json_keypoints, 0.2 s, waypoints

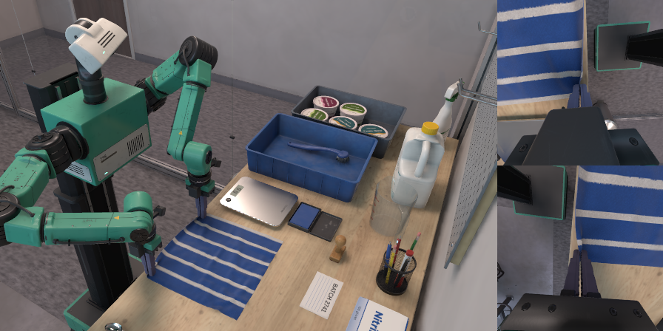R 378 -203 913, 0 0 -100, 100 3 0, 3. L 373 51 914, 0 0 -100, -100 -3 0, 2. Camera 936 -700 1807, -38 71 -60, 87 49 3
{"right": {"points": [377.5, -203.6, 1033.4, 366.6, -203.7, 913.4, 389.1, -203.0, 913.5]}, "left": {"points": [373.1, 51.4, 1033.6, 362.1, 51.0, 913.6, 384.2, 51.6, 913.7]}}

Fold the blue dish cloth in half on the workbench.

{"right": {"points": [391.2, -202.9, 1044.6, 381.6, -203.2, 924.5, 401.6, -202.6, 924.6]}, "left": {"points": [386.9, 52.1, 1045.1, 375.8, 51.6, 925.1, 396.9, 52.2, 925.0]}}
